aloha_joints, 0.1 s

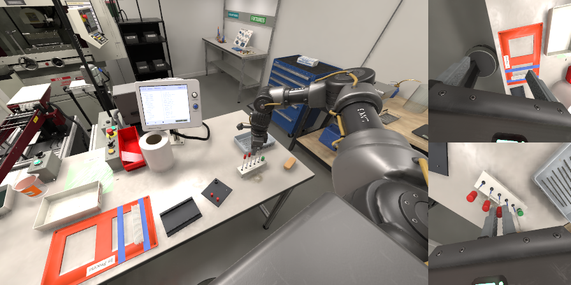R joints 99 59 -121 93 -67 3 -106, 485 -489 147, 0 0 -100, 76 -65 0, 11. L joints 140 55 -135 123 -75 22 -150, 420 402 348, 1 -1 -100, 87 -50 1, 110. Torso joints 920. Base. Camera 121 -42 721, 62 -37 -69, -51 -86 0
[2.449, 0.960, -2.349, 2.141, -1.302, 0.380, -2.619, 1.00, 1.732, 1.033, -2.120, 1.629, -1.162, 0.060, -1.845, 0.10, 0.920, 0.000, 0.000, 0.000]

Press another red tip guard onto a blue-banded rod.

[2.448, 0.958, -2.348, 2.140, -1.301, 0.381, -2.618, 1.00, 1.729, 1.038, -2.119, 1.628, -1.154, 0.062, -1.851, 0.22, 0.920, 0.000, 0.000, 0.000]
